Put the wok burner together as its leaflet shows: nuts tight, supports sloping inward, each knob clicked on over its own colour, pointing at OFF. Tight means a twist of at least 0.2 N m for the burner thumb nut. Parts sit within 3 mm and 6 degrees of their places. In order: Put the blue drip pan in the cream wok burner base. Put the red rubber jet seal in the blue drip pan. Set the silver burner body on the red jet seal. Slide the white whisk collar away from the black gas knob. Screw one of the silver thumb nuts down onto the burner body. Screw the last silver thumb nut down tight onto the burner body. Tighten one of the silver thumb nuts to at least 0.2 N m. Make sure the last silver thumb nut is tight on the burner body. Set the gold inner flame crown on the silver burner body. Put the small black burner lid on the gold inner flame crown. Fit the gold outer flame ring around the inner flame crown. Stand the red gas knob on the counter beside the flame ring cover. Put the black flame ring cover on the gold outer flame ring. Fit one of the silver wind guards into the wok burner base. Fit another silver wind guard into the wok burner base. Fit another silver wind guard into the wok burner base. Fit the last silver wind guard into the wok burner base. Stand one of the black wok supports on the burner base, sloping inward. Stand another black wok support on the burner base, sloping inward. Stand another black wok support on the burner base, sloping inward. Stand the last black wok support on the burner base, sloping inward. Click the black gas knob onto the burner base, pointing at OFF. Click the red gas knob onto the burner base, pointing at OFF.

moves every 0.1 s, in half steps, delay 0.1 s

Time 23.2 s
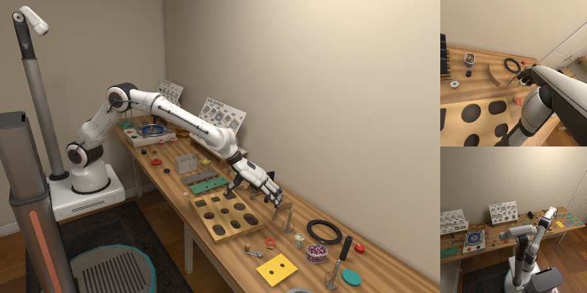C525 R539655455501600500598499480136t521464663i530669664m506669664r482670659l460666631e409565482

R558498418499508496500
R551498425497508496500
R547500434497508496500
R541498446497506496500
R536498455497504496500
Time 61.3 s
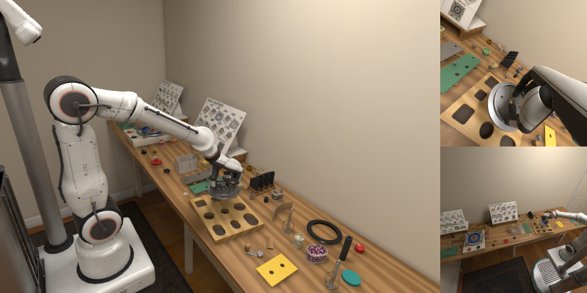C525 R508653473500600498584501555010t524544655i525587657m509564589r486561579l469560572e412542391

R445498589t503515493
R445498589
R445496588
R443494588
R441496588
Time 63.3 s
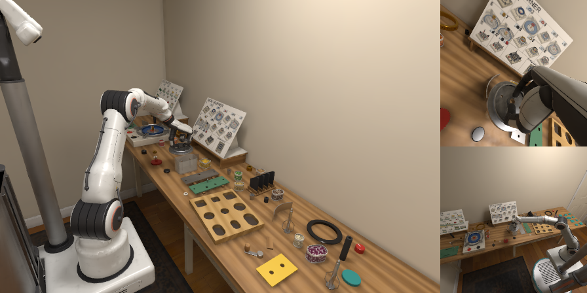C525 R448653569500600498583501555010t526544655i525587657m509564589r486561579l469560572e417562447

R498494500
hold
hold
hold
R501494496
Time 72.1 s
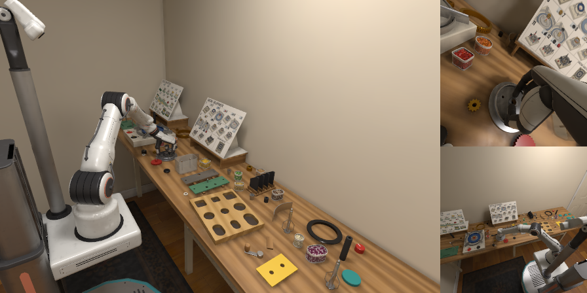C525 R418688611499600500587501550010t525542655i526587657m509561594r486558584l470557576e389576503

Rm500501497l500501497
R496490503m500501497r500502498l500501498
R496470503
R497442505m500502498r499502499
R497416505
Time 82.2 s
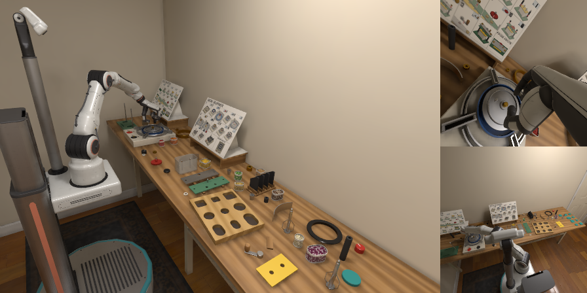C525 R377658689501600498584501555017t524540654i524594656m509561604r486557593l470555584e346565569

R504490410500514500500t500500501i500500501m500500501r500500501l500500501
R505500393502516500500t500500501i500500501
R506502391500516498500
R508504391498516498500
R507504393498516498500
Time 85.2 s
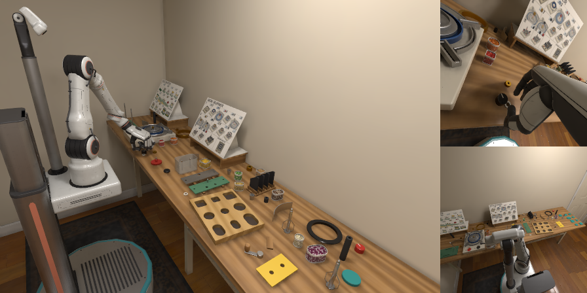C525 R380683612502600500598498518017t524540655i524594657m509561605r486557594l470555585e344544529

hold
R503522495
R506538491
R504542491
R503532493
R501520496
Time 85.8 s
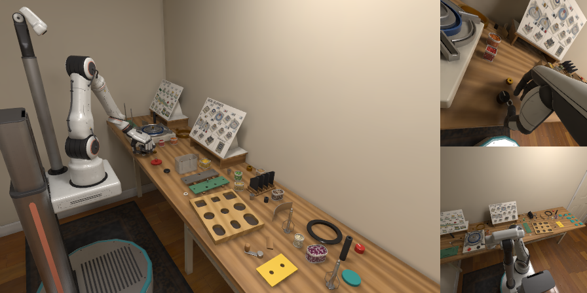C525 R381689611502600500598498518017t524540655i524594657m509561605r486557594l470555585e344546534

hold
hold
Rt500503500i500497500
Rt500505500i501495500
hold
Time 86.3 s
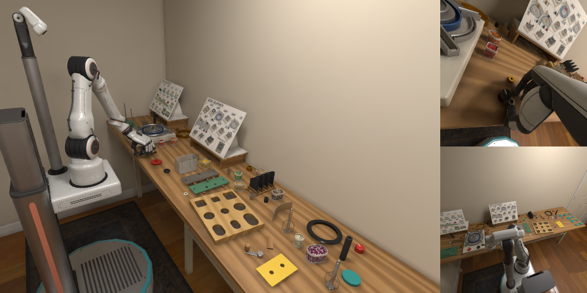C525 R381691610502600501598498518014t524541655i524592657m509561605r486557594l470555585e344546536

Ri501495500
Rt500502500i500495500
Ri500495500
Rt500503500i500495500
Rt500503500i501495500
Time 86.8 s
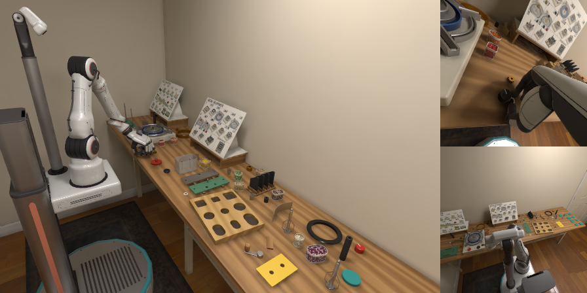C525 R381691610502600500598498518006t525546655i525585656m509561605r486557594l470555585e344546536

R500504498t500504500i501495501
Rt500500499i500499499
Rt500503498i500498498m500501497r500500497l501501497
Rm500499495r500500496l501501496
R502502498t500504499i500496499m500500495r500500496
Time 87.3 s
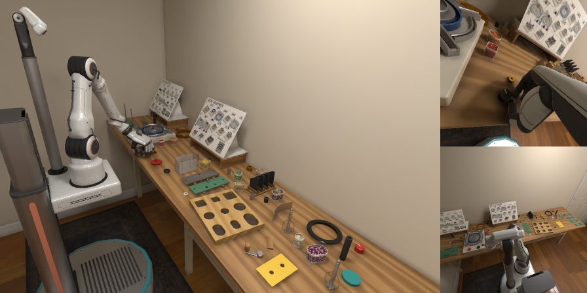C525 R381691610502600501598498518004t524547654i526583656m509562603r486557592l470556583e344546536

Rt501504499m500500495r500500496l500500496
Rm500500495r500500496
Rm500500496r500500496l500501497
Rm500500496r500501496l501501497
R502500498
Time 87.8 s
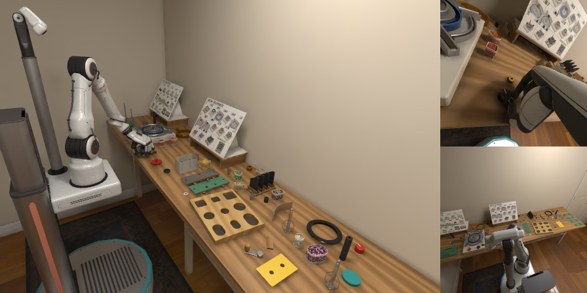C525 R381691610502600500598498518003t524547655i526582656m509561595r486557586l470557577e344546536

R502492498m500501497r499501497l500501497
R504482497
R519482492m500501498r499502498
R536490485
R547498481
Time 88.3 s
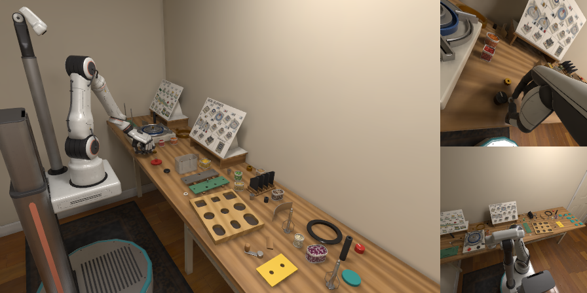C525 R385687609502600500598498518004t525547655i526582657m509563591r486559582l469558574e345545532

R551500480
R551500480500502498500
R549502481
R544508484
R534514486
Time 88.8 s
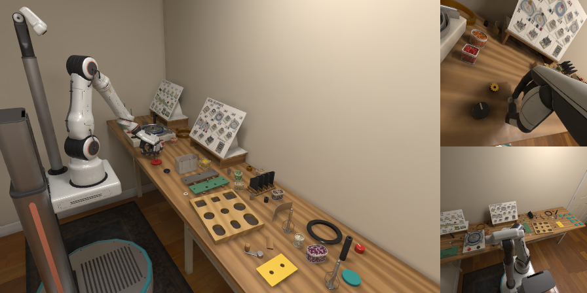C525 R398687604502600500598498518004t525547655i526582657m509563591r486559581l469558574e348545530

R519520492
R507530495
hold
R500514500
hold
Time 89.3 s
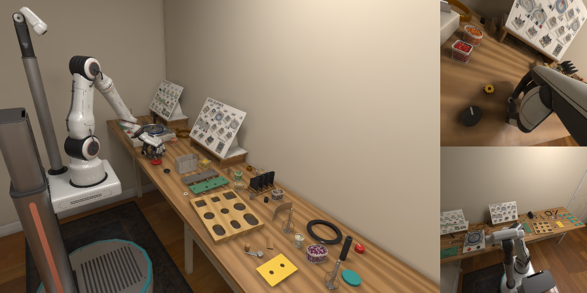C525 R401690603502600500598498518004t525547655i526582657m509563591r486559581l469558574e350545532

hold
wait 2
R500512498
R500516498
R500518498
R500516498
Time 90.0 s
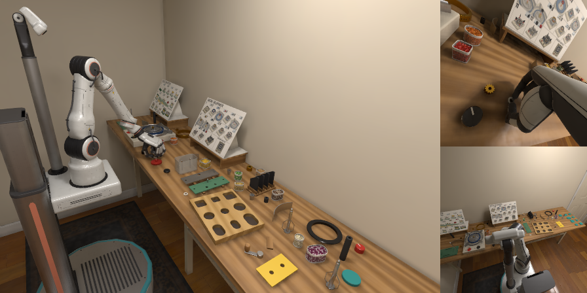C525 R401690603502600500598498517004t525547655i526582657m509563591r486559581l469558574e350545532

hold
hold
Rt500502499i500498499
Rt500501500i500499500
Rt500499500i500501500
Rt500498500i500502500
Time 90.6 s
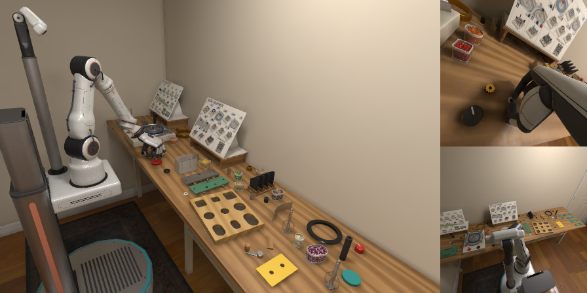C525 R401691603502600500598498517004t525547655i526582657m509563591r486559581l469558574e350546533

Rt500497500i500503500
Rt500495500i499506500m500499504r500499503l500499502
Rt500494500i499508500m500499508
Rt500497500m500500509r500498508l501498507
Rm500500508r500499507
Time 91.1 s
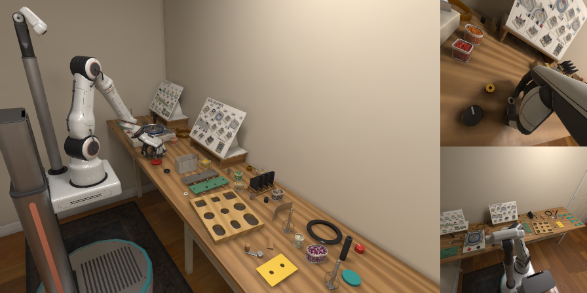C525 R401691603502600500598498518012t525542655i525589657m509562596r486558584l469557576e350546533

Rm500500506r500499506l500500504
Rr500500503l500500502
Rr500500503l500500503
hold
hold
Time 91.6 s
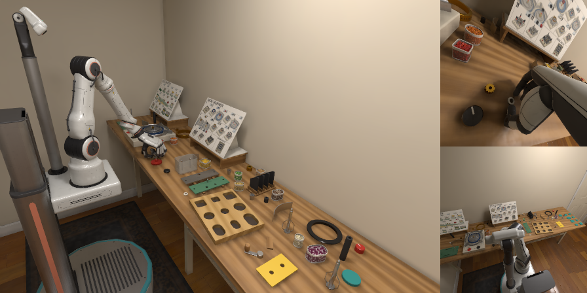C525 R401691603502600500598498517015t524541655i525592657m509562605r486557593l469556583e350546533

Rl501499501
R500508498m499500501
R500506498
R500506498
R502500498
R502488498
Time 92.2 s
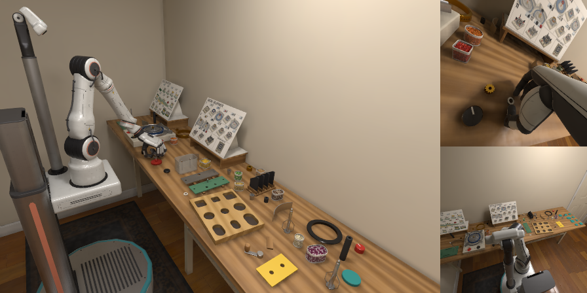C525 R401690603502600500598498517015t524541655i525592657m508562605r486557594l470555585e350545532

R500476498
R500462498
R500456500
R500462500
R500480498
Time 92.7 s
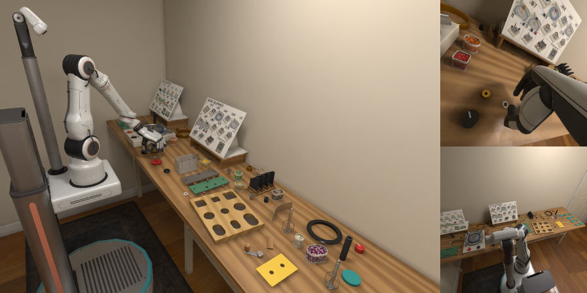C525 R401680603503600500598497517015t525541655i525592657m508562605r486557594l470555585e347543523

hold
R502508500
hold
hold
R500482498
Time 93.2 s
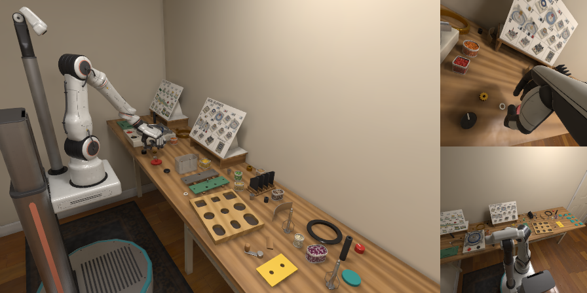C525 R401676604502600500598498518015t525541655i525592657m508562605r486557594l470555585e346543520

R500450498
R500422498
R501408494
R507406493
R520412488
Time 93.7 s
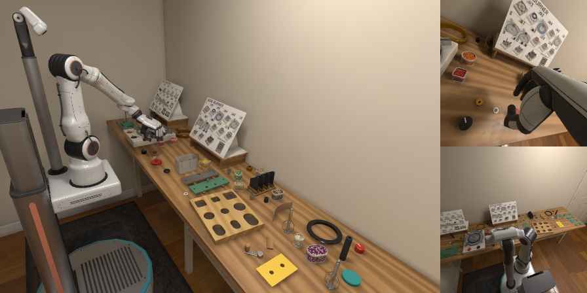C525 R401659603503600501598497517015t525541655i525592657m508562605r486557594l470555585e342542507

R547436481498498502500
R576460474498496502500
R594484468500496500500
R602502467500496498500
R606510466500496498500
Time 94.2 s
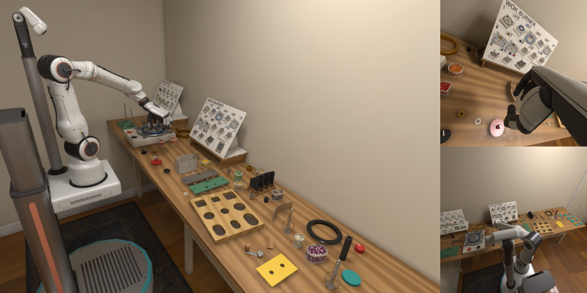C525 R419640597501600500598499521015t525541655i525592657m508562605r486557594l470555585e338543502

R607512464500496498500
R603510463
R599510461501498496500
R601508463501496496500
R601508463500496498500
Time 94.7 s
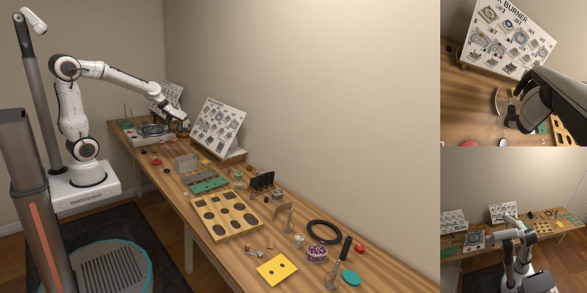C525 R444640589500600500597500524015t525541655i525592657m508562605r486557594l470555585e342542509

R601510463500498498500
R603510463499498496500
R605512462499496496500
R607514462
R605514462502498498500
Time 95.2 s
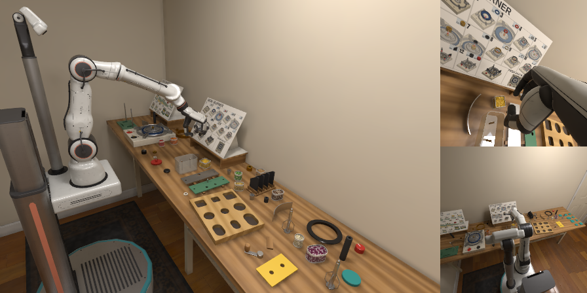C525 R472640579500600499596500528015t525541655i525592657m508562605r486557594l470555585e357544517

R603510463502496498500
R601510463499496496500
R601510465499496496500
R601510465
R602506467501498496500
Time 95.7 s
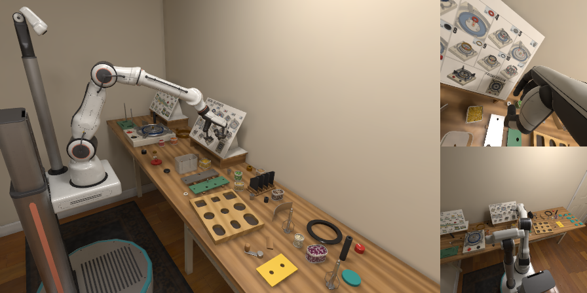C525 R500641570499600499595501532015t525541655i525592657m508562605r486557594l470555585e377550521

R588524469502496498500
R574536474
R542546484
R513548492
R498530498
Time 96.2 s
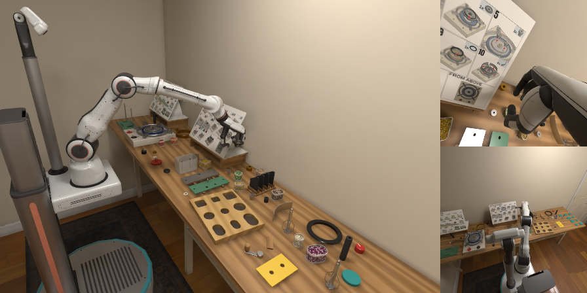C525 R522648563499600500594501535015t525541655i525592657m508562605r486557594l470555585e395561522

R496512501500500498500
hold
R496502501
hold
Rt500496505i498506507
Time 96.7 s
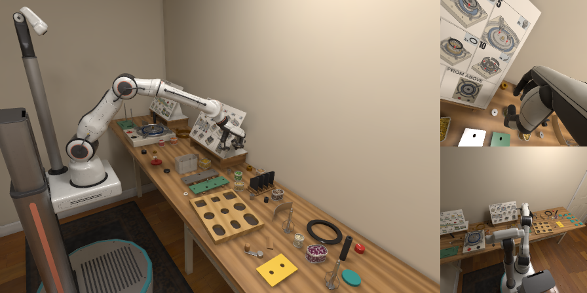C525 R522651562500600500594500535015t525541655i525592657m508562605r486557594l470555585e396561522

Rt499481517i496523519
Rt501466521i496542519
Rt500458514i500541510
Rt498464503i501528500
Rt497480498i501512498
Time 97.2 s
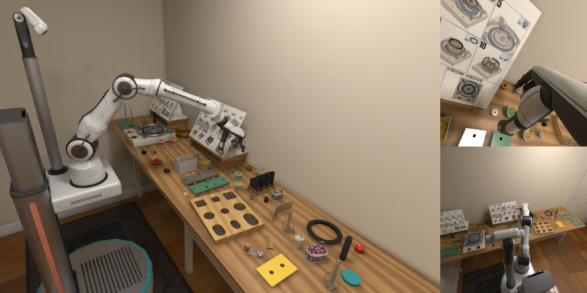C525 R522651563500600500594500535082t524498678i521642678m508562606r486557594l470555585e396561522

Rt497492498
hold
R498506498t499506501i500497501
R498526498t500511501i500492501
R495552497t500512501i500488501
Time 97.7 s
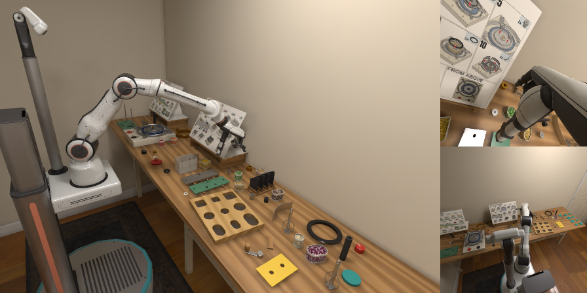C525 R522652562500600500594500535093t521489676i521645677m508562606r486557594l470555585e396561522

R495576497t500512500i500491500
R499584496t500512500i500493499
R499574496t500511500i500492499
R500550498t500512500i500489500
R498524498t500511500i500489500
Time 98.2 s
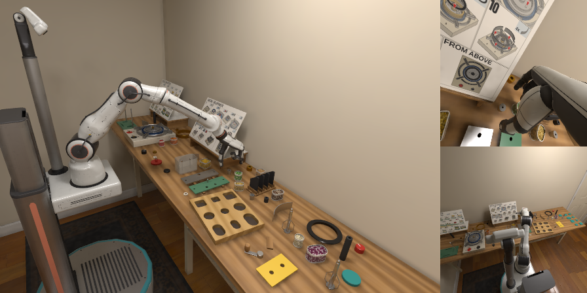C525 R522671562500600499594500535064t521509677i521627678m508562606r486557594l470555585e401565523

Rt500510500i500488500
Rt500509500i500489500
Rt500509500i500488500
Rt500509500i500488500
Rt500507500i500495500
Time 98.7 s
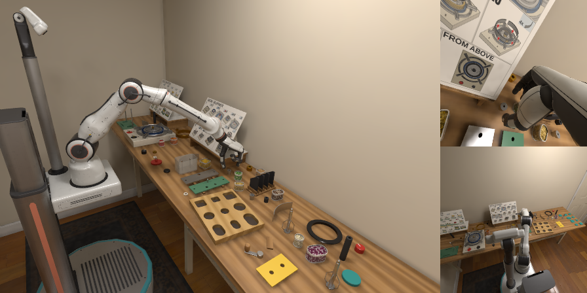C525 R522673562500600500594500535039t521525677i521608678m508562606r486557594l470555585e402566523

R498498500t500503500i500496500
R496496501t500499500
R496492501t500503499i500493499m500500498r500500498l500501498
Rt500502500i500498500m501500500r500501500l500501500
Rm500500501r500500501
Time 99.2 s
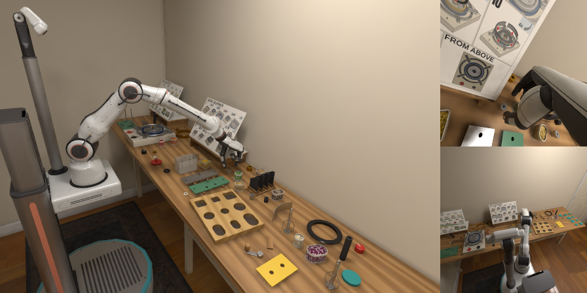C525 R521672562500600500594500535029t521530676i522601678m508561604r486557593l470556584e401566523

Rr500500501l501500501
hold
hold
Ri499500500
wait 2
R494518501
R492534501
R492540501
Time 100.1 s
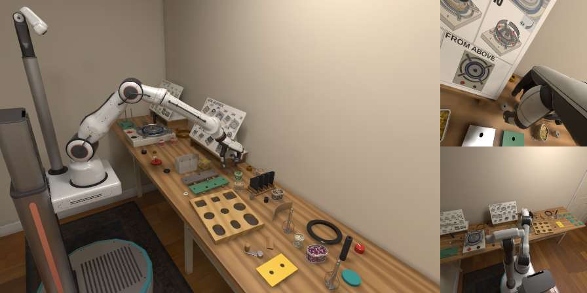C525 R521674562500600500594500535029t521531677i521602678m509561605r486557594l470556585e401566524

R494534501
R496532501
R500526498
hold
R498504498
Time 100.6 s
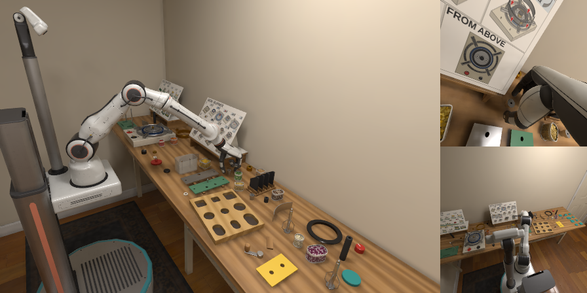C525 R521683562500600499594500535029t521531677i521602678m509561605r486557594l470556585e404568524

hold
hold
Rt500503500i500496500
Rt500506500i500493500
hold
Rt500505500i500493500
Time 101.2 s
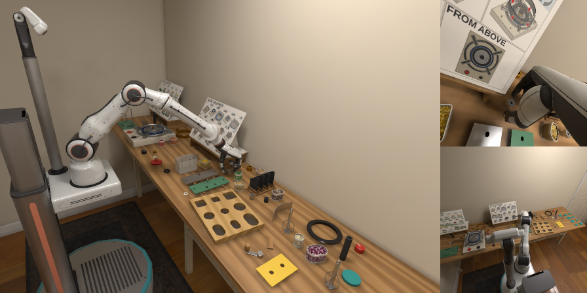C525 R520683562500600500594500535025t521534677i522599679m509561605r486557594l470556585e404569524

Rt500504500i500493500
Rt500504500i500493500
Rt500505500i500493500
Rt500505500i500493500
Rt500505500i501492500
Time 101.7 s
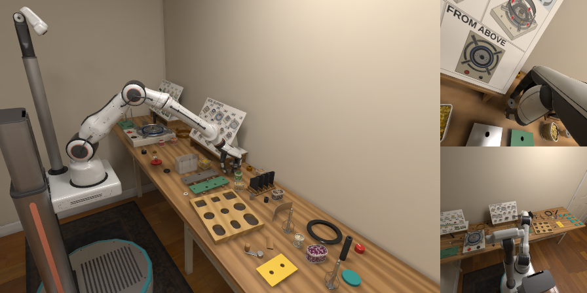C525 R520683562500600500594500535013t521541677i522588679m509561606r486557594l470556585e404569524

Rt500503499i501495498
Rt501510497i502489496m500500497r500500497l500500498
Rt501517495i502484494m500499495r500500496l500500496
Rt502519494i503483494m500500495r500500496l501500496
Rt502519495i503482494m500500495r500500496l501501496
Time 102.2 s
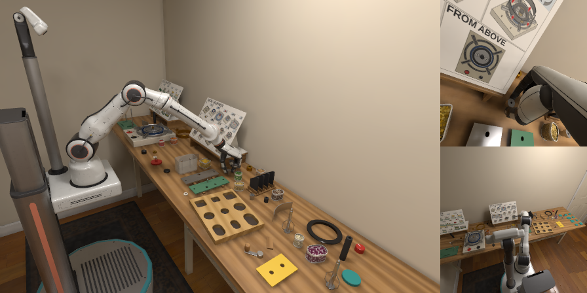C525 R520683562500600500594500535009t521543677i522584678m509561603r486557591l470556582e404569524

Rt501515496i502485495m500500495r500500496l501501496
Rt501510498i501490497m500500496r500501496
Rt501508498i501492498m500500496r500501496l500501497
Rm500500496r500501496l500501497
Rm500500496r500501496l500501497
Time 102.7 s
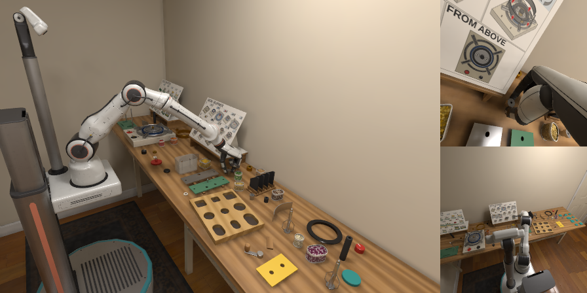C525 R520683562500600500594500535009t521543677i522584678m509562596r486558585l470557577e404569524

Rm500500496r499501497l500501497
hold
Rm500501497r499502498
hold
hold
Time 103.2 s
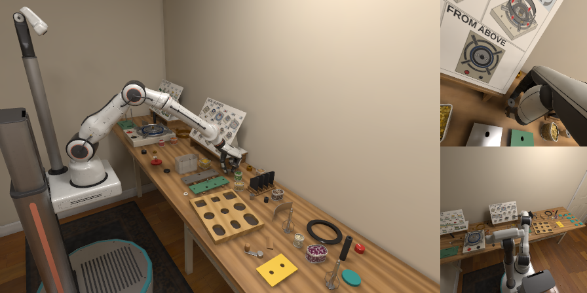C525 R520683562500600500594500535009t521543677i522585679m509563590r486559580l469559573e404569524

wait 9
Rt501504499i501495499
Rt500499500i500499500
Ri500501500
Rt500499500i500502500
Rt500499500i500502500
Rt500497500i499503500
Rt500492500i499510499m500501504r500500504l500499502
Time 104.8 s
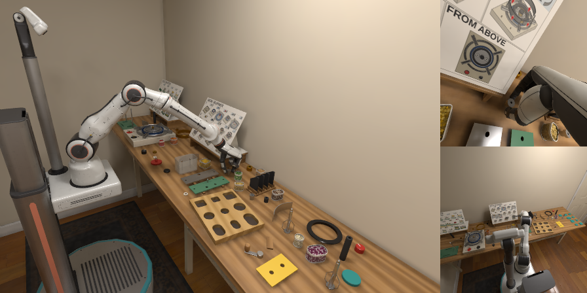C525 R520683562500600500594500535013t521541677i523587679m509563589r486560580l469559573e404569524

Rt500488500i499515499m500499506r500498505l501497508
Rt500491500m500499511r501496506l500499506
Rt500497500m500499509r500498508l500499503
Rt500501500i500501500m500500508l500500502
Rm500499504r500501505l501500502
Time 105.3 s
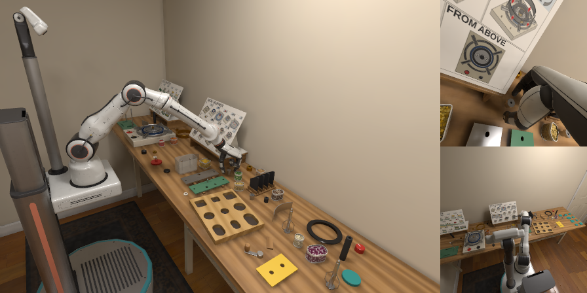C525 R520683562500600500594500535032t521529677i521603678m509562600r486556588l469557579e404569524

Rm500500503r500500503l501500502
Rr500500502l500500502
Rl500500502
Rl500500502
hold
R498502498l501499501
R498504498l501499501
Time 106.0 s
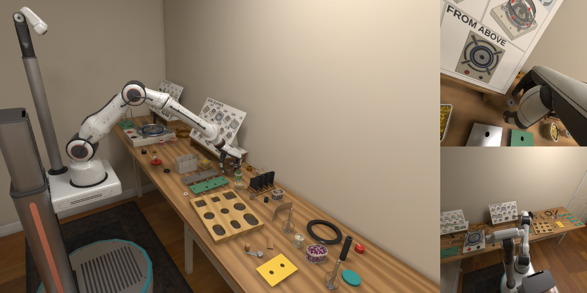C525 R520683562500600500594500535030t521531677i522603678m509562605r486557594l469557584e404569524

R498506500
hold
hold
hold
R498500498t500505500i500495500
hold
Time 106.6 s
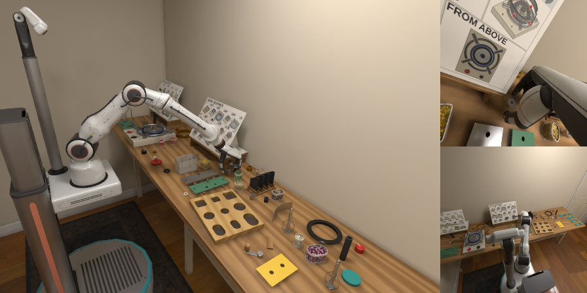C525 R520683562500600500594500535030t521531677i522602678m509562605r486557594l470556584e404569524

Rt500505500i500495500
Rt500504500i500495500
Rt500504500i500495500
Rt500504500i500495500
Rt500504500i500495500
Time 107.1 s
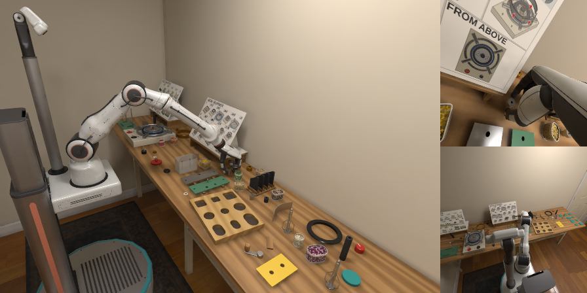C525 R520683562500600500594500535018t521539677i522594678m509562605r486557594l470556584e404569524

Rt500505500i500495500
Rt500505500i500495500
Rt500505500i500494500
Rt500501500i500494500
Rt500504499i500496499
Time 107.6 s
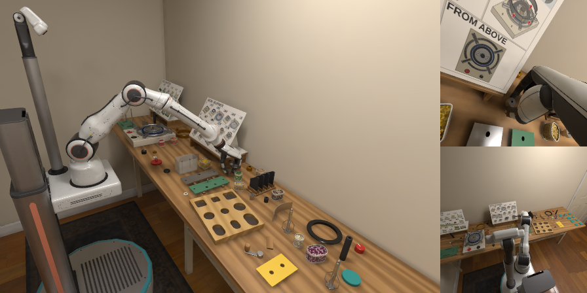C525 R520683562500600500594500535009t522544677i522588679m509562605r486557594l470556584e404569524

Rt500510497i501491497m500500497r500501497l500500498
Rt501516495i502487495m500499495r500500496l501500496
Rt501517495i502485495m500500495r500500496l501501496
Rt502517495i503484495m500500495r500500496l501501496
Ri503483495m500500496r500500496l501501497
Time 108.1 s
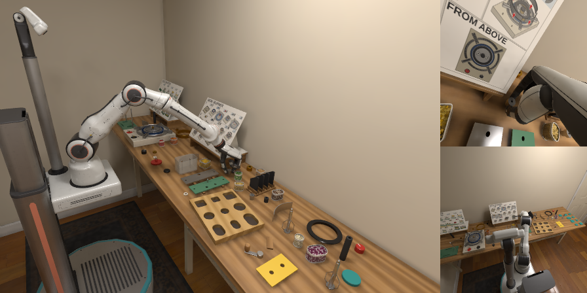C525 R520684562500600500594500535007t521546676i522586678m509562600r486557589l470556580e404569524

Rt502517495m500500496r500501496l500501497
Rm500500496r500501496l500501497
R498486500t502518495m500500496r500501496l500501497
R496460501m500500496r499501496l500501497
R496430499m500500496l500501497
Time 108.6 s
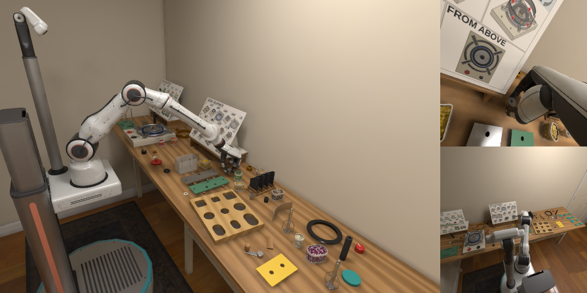C525 R520681562500600500594500535007t521546676i522586678m509562593r486558583l470558575e404568524

R496406499i503482494m500501497r499502498l500501498
R496394499
R496392499
R497394496t502517495i502482494m500501499r500502499
R499392496
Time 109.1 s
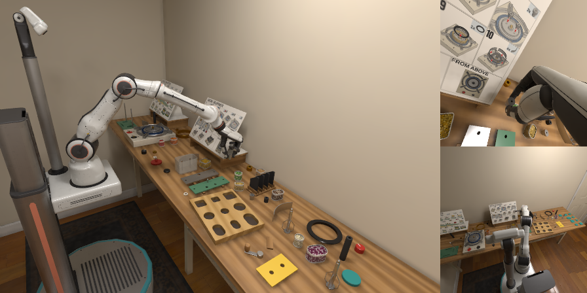C525 R520652562501600500594499535007t521546676i523586678m510564590r486560580l469559573e394560522

R491398504500498502500
R475404519500496500500
R454428539500492500500
R435460557500488500500
R423490569498486502500
